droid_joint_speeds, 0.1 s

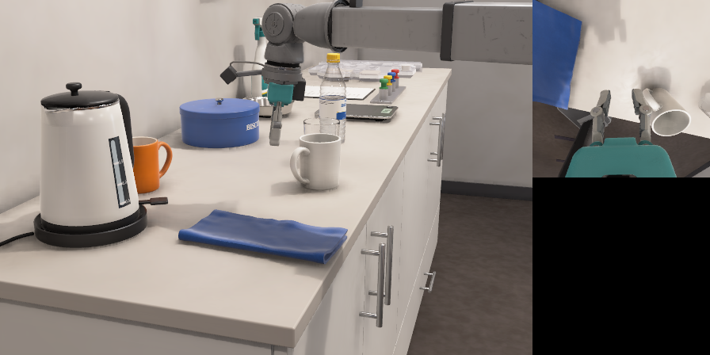R joints 63 183 167 4 -84 -38, 452 -750 124, 11 -6 -99, -42 -91 1, 30. Torso joints 697. Camera 962 282 396, -41 -86 -29, -90 43 -1

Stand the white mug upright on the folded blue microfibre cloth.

[0.25, -0.004, -0.003, -0.12, -0.24, -0.39, 0.57, 0.001]
